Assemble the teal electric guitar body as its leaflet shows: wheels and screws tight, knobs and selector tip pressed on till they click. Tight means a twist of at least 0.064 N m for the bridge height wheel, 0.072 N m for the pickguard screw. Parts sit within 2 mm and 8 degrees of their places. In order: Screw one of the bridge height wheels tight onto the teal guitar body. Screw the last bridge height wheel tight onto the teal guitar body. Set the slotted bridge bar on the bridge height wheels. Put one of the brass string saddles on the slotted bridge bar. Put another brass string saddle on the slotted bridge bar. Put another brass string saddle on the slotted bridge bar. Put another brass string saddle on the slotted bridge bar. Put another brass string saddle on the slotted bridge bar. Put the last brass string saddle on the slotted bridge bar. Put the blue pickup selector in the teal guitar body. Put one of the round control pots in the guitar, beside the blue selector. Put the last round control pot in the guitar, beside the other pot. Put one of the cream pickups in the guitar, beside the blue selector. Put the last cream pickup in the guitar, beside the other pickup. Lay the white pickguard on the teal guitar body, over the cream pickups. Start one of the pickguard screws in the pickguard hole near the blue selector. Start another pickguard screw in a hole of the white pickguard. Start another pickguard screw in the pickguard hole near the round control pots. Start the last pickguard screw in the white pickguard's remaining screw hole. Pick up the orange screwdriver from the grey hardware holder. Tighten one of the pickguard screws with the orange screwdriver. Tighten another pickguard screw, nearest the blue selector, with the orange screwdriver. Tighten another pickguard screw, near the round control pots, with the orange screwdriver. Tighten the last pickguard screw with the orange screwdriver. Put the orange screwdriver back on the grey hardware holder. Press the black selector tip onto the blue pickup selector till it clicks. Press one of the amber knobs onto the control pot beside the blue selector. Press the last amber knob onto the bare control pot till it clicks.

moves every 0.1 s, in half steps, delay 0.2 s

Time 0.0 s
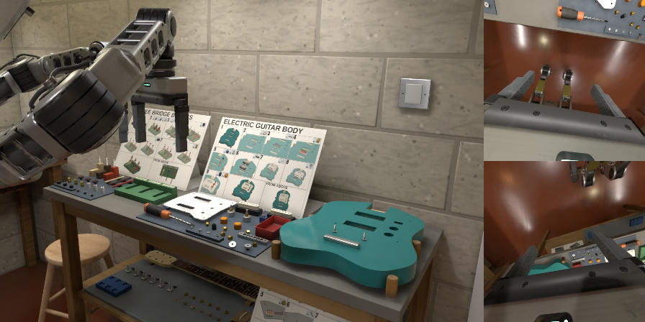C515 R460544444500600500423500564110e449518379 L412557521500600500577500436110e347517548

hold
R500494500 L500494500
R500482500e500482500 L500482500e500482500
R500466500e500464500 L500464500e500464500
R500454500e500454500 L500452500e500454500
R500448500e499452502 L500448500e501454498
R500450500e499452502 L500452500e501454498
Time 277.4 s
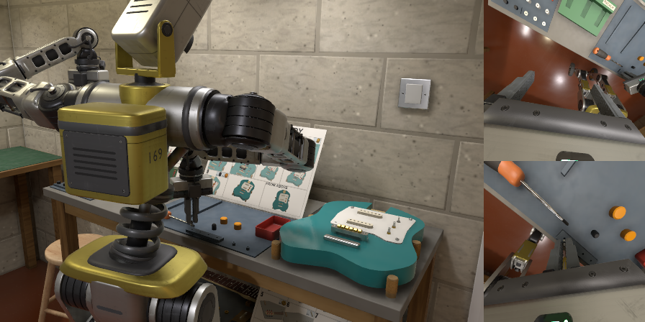C515 R465615524500600500593500537008e535561507 L387547559500600500594500465110e334524522

R565452497498450499500
R588478496498436499500
R597494494500428500500
R601500491500426500500
R601500491500426500500
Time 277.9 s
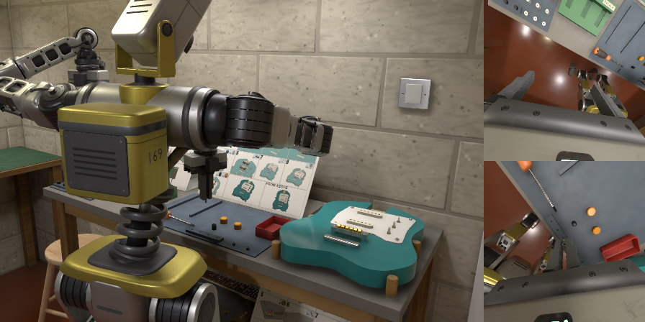C515 R478599523500600500577500564008e547550504 L387547559500600500594500465110e334524522

R600500493498424499500
R602502494498424499500
R600500493500424500500
R600500493500424500500
R602500494501424498500
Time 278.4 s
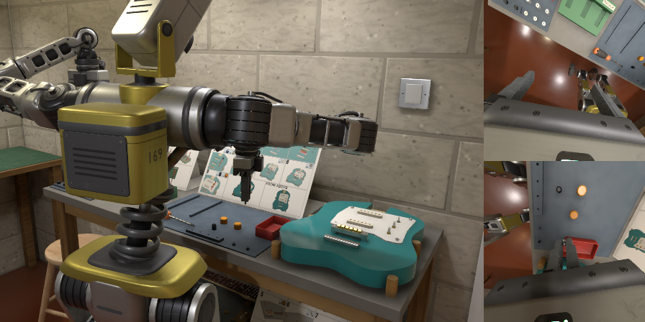C515 R506599520499600500517500599008e567544482 L387547559500600500594500465110e334524522

R602500494501424498500
R600500493500424500500
R601500491498426499500
R602500494501426498500
R602500494501424498500
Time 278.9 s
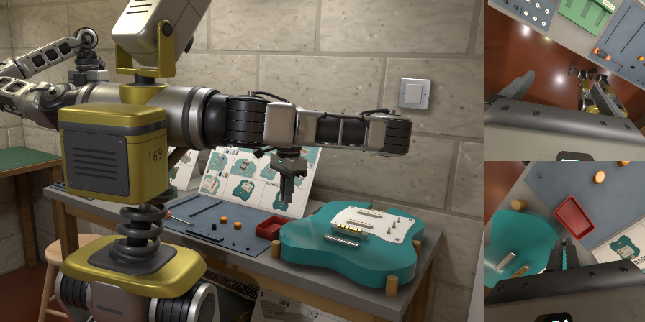C515 R533599518499600500448500586008e576539460 L387547559500600500594500465110e334524522

R600502493500422500500
R593508494500426500500
R564528494501450498500
R533542495499476497500
R513530500499490497500
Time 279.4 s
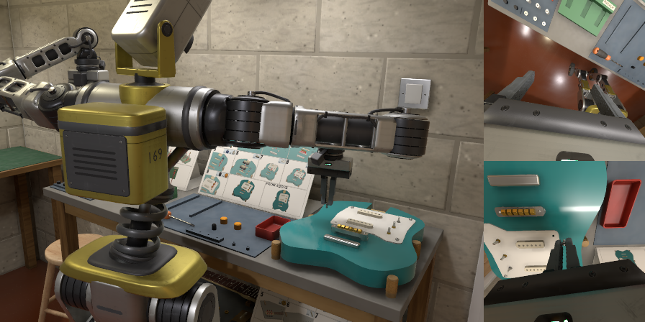C515 R561599516499600500405499532008e577537446 L387547559500600500594500465110e334524522

hold
hold
hold
hold
hold
hold
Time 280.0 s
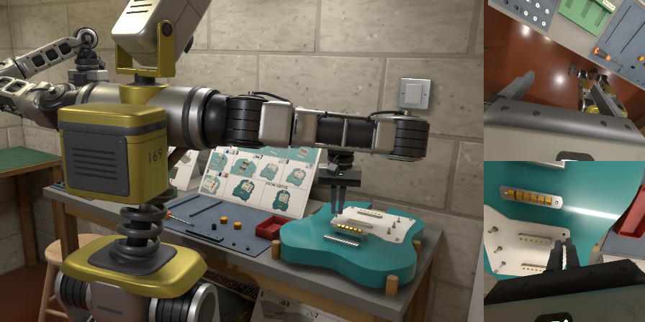C515 R565605516501600500402501521008e577538446 L387547559500600500594500465110e334524522

R497508492
R496514485
R497516488
R499514497
R500512500
R500510500
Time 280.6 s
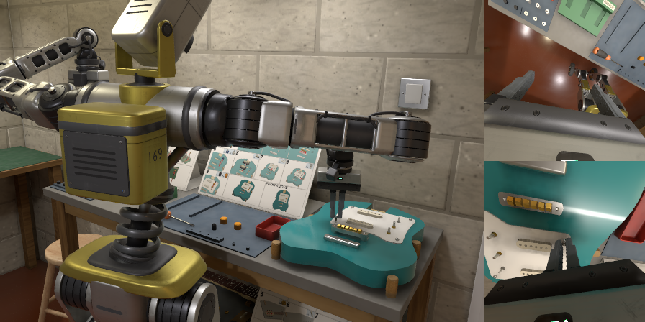C515 R565608514501600500402501521008e577538444 L387547559500600500594500465110e334524522

hold
hold
hold
R500504500
R500508500499508502500
R500508500499546502500e501494503
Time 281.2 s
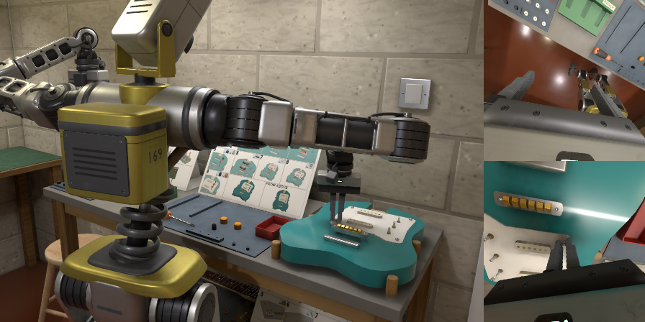C515 R565609514501600500402501521008e577539445 L387547559500600500594500465110e334524522

R500504500500586500500
R500502500501606498500
R500502500500608500500
R500502500500608500500
R500502500500610500500
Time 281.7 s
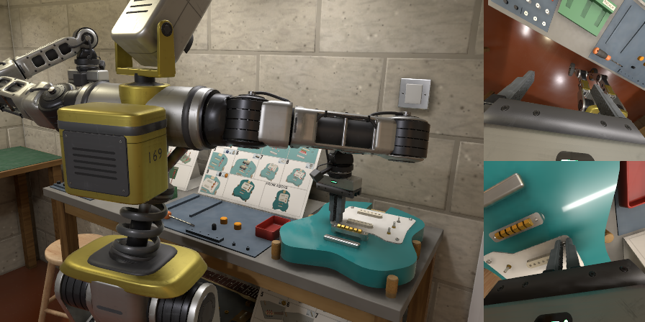C515 R565610514500600500435500576008e577539445 L387547559500600500594500465110e334524522

R500502500500610500500
R500502500500610500500
R500502500500608500500
R500502500500608500500e501496498
R500502500500610500500
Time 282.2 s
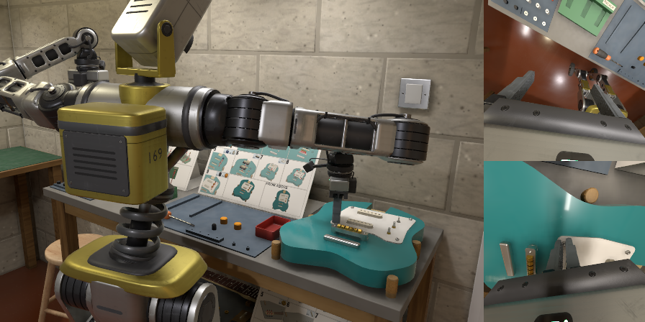C515 R565610514500600500531500595008e577540445 L387547559500600500594500465110e334524522

R500502500500610500500
R500502500500608500500
R500502500501608498500
R500502500501610498500
R500502500500610500500
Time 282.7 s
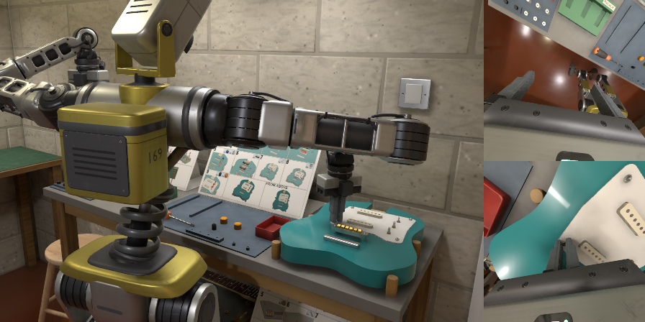C515 R565610514500600500597500522008e577540445 L387547559500600500594500465110e334524522

R500502500500608500500
R500502500500608500500e500496504
R500502500500610500500
R500502500500610500500
R500502500500608500500
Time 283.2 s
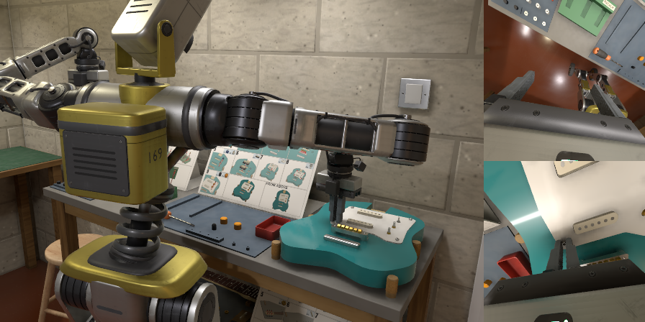C515 R565610514500600500569500428008e577540444 L387547559500600500594500465110e334524522

R500502500500608500500
R500502500500608500500
R500502500500610500500
R500502500500610500500
R500502500500602500500e501494503
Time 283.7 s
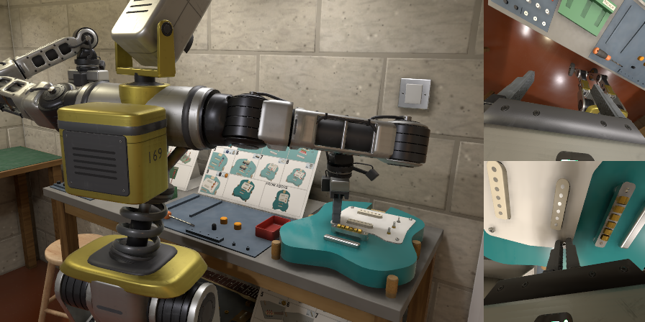C515 R565611514500600500474500404008e577541444 L387547559500600500594500465110e334524522

R500502500500562500500
R500502500500522500500
hold
hold
R500502500500498500514 L515516496500464500495
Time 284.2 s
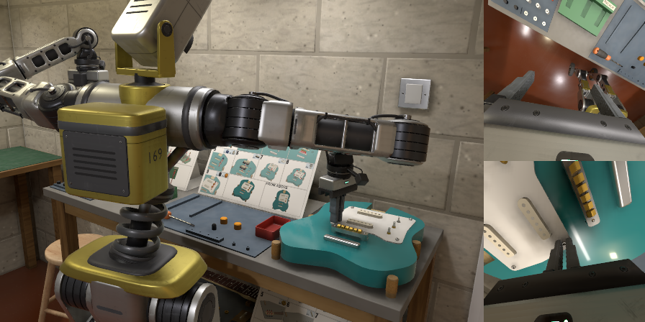C515 R565611514500600500424500435008e577540445 L387547559500600500594500465110e334524522

R500498500500498500508 L531530494500430500491
R500474500 L538536493500418500500
R499446502500500500500 L536536492500416500495
R492424503 L535536492500416500500e507492510
R482414505500496500505 L536536494500416500495e507486510
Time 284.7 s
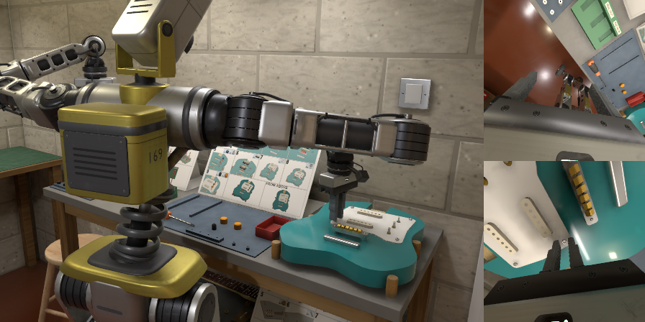C515 R565607514500600500424500435016e577539444 L393553558500600500599500513095e335524524

R469420510507472494500 L536534494501416498500e509492513
R455434517514446489504 L536536492501416498495e510496516
R439444523519434487500 L536536492500416500500e513492519
R429448525521430488505 L536536492500416500496e515490520
R427450526524430491500 L536534492501416498500
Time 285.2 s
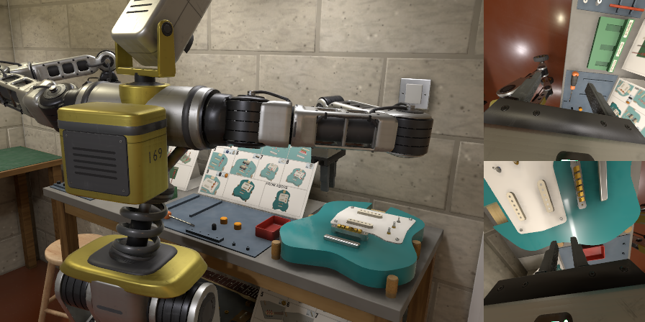C515 R556586517505600508445510417025e577535444 L403563556500600500560500580086e337522528

R421450528524430496505 L535534492501416498495
R418450526524430500500 L535536492500416500500
R418448526525430503504 L536536494500416500495
R419450524524430505500 L536534492500416500500e525490527
R417450524523430508505 L536534492501416498496e526488525
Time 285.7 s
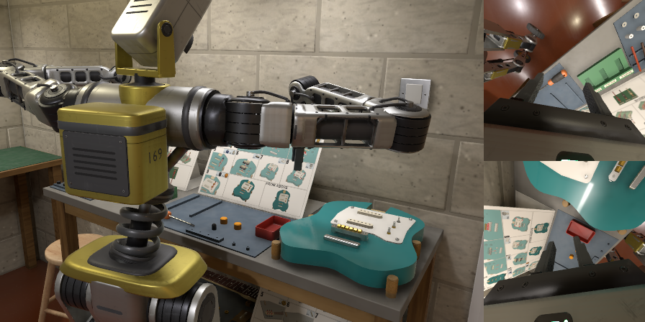C515 R535572524497594533508533406039e577534448 L413573554499600500484500599072e343519534

R416448521521432512500 L536536494501416498500e528492526
R414448520522432514504 L536536494500416500495e535490529
R415448518520430518500 L536536492500416500500
R416448515516430518504 L536534492500416500495
R422452513513436519500 L536536492500416500500
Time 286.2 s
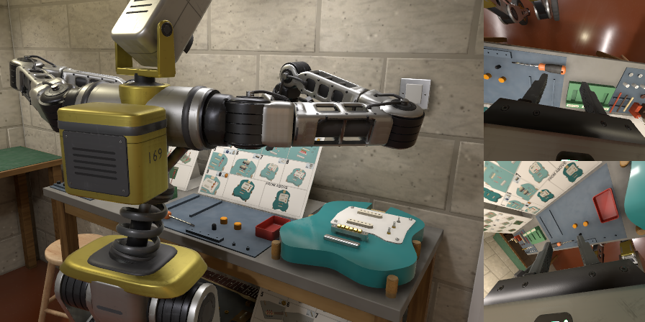C515 R512558530464584539557554438048e577533455 L423583552500600500419500558063e351517542

R434460509510446518500 L536536494501416498495
R463476505506468511500 L536534492501416498500e541502525
R487492500 L536534492500416500496e543502526
L536534492500416500500e546506525
L535536492500416500495e540510523
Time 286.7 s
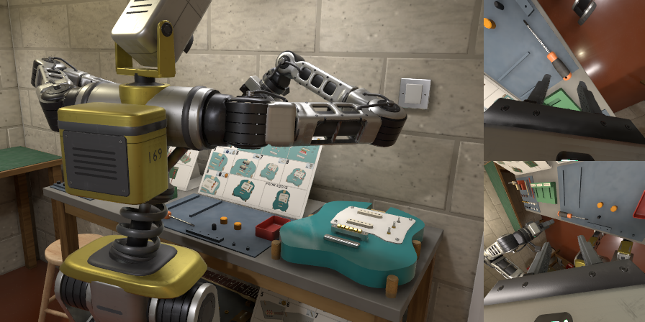C515 R496548533438575524570567474052e574535469 L433592550500600500401500483049e362517550

L531538494500416500500e539514520
L528540495500422500500
L520544496500450500500
L511546496501482498500
L505530498
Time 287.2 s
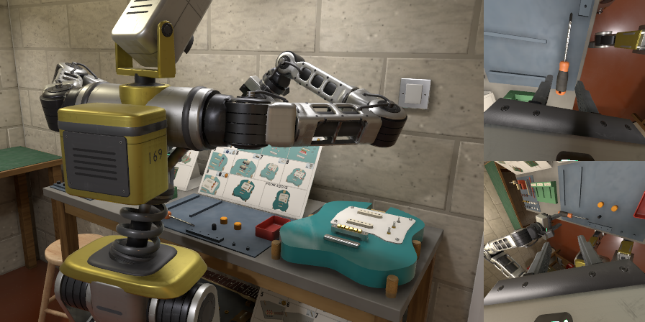C515 R496548532438575524570567473052e574535469 L441603548500600500439499421044e374521556

hold
L500500500
hold
hold
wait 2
L498522499
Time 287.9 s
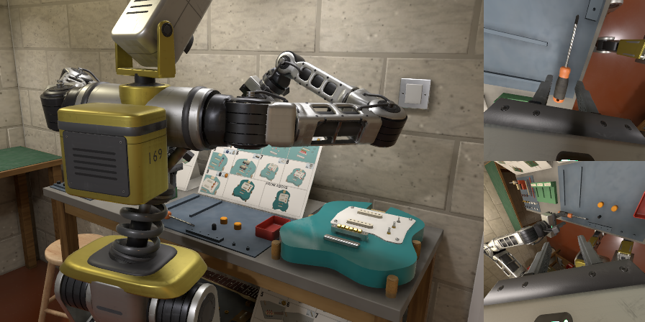C515 R496548532438575524570567473052e574535469 L442608548500600500442500419044e377524557

L496546498
L498558499
L500556500
Re501500498 L500546500e507536503
L500532500e498532499
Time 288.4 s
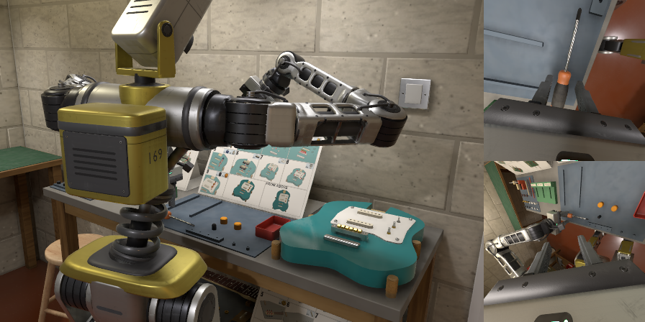C515 R496548532438575524570567473052e574535469 L442618547500600500442500419044e378529558

L500514500
R500500500 L500504500
hold
L500500500500500500460
L500498500500500500460
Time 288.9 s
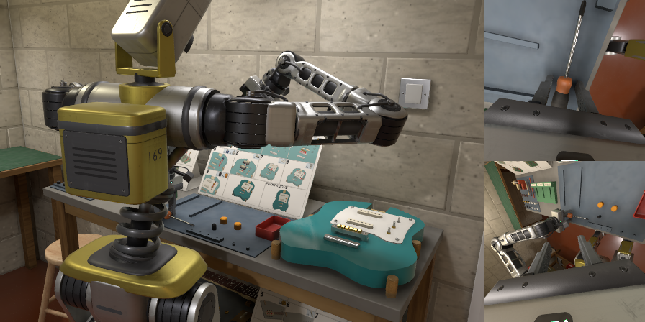C515 R496548532438575524570567473052e574534469 L442624547500600500442500419044e379535558

L500498500500500500460
L500500500500500500490
L500500500500500500490
L500500500500498500490
hold
hold
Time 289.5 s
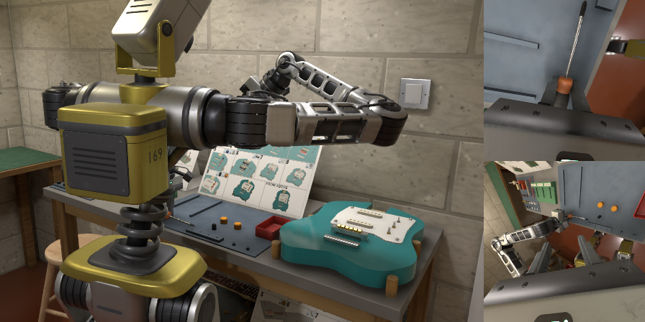C515 R496548532438575524570567473052e574534469 L442624547500600500442500419026e379535558

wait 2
L500468500
L500436500
L505414498
L510408498501504503500
L514424498502518505500e513452501
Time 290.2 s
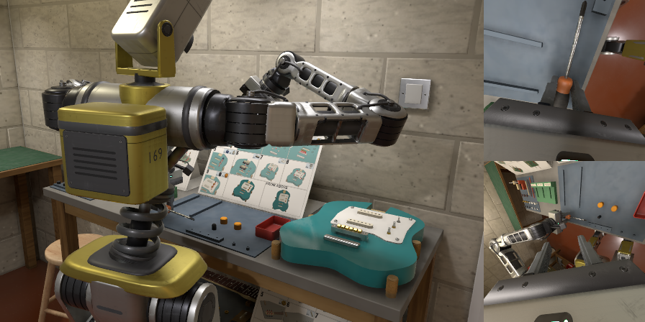C515 R496548533438575524570567473052e574534469 L442617547500600500442500418026e377532558

L516448499506532507500
L515464500509548509500
L515472500513560510500
L517476501515564511500
L519478502516564509500
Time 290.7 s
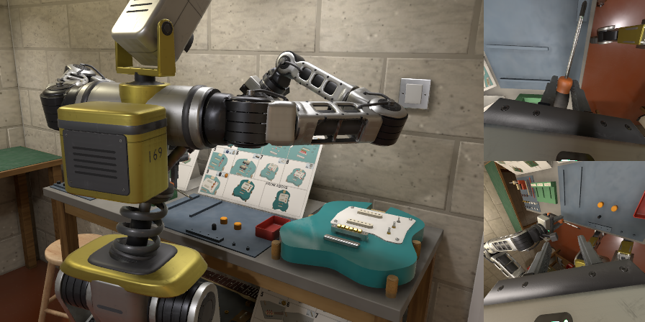C515 R496548532438575524570567473052e574534469 L446599547496600505425500434026e381521558

L522478501517564506500e527474499
L524478500519566502500e521472497
L527478499517566501500e515478496
L529478500516564499500e509484495
L531478499517564497500e500484496
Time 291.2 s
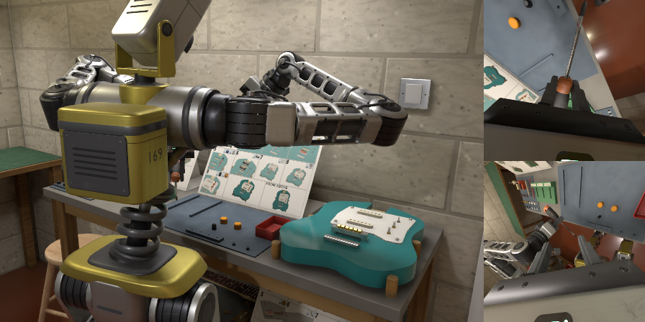C515 R496548532438575524570567473052e574534469 L451593547498597523401500490026e389514558

L531478499518564495500e494488495
L532478497517564492500e483492494
L531478494515564491500e472492494
L531478494514566489500e462496491
L534478493513566486500e456500491
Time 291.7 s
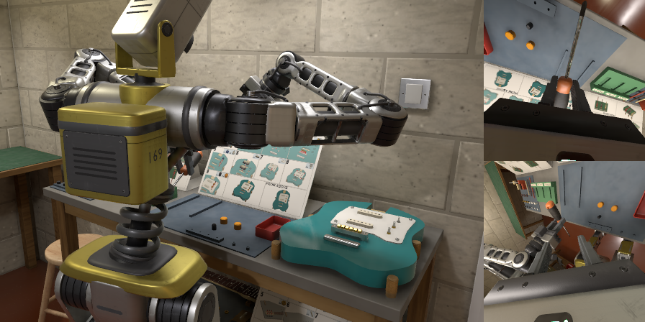C515 R496548532438574524570567473052e574534469 L460587547519592534413500549026e388511557

L533478491509564484500e452502489
L531478490509564484500e455504488
L531476490507566484500e456500486
L530476487505566485500
L526478486503560484500
